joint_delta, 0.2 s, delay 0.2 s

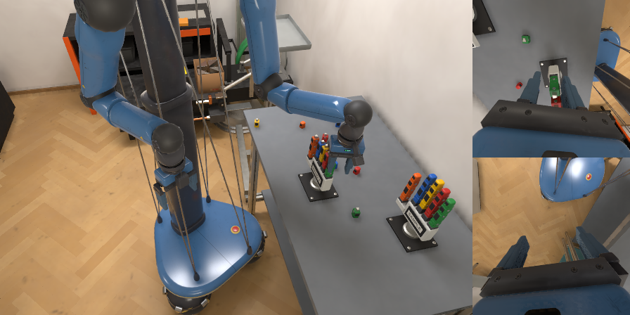R joints -5 -37 138 0 -101 5, 209 -205 990, 0 0 -100, 0 100 0, 94. L joints 1 7 102 -2 -110 128, 465 229 988, -2 3 -100, -77 -64 0, 42. Torso joints 839. Base. Camera 762 -500 1770, -50 48 -72, 68 73 1

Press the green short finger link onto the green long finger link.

R499499501500501501500 L473569348446599113500 B500500500
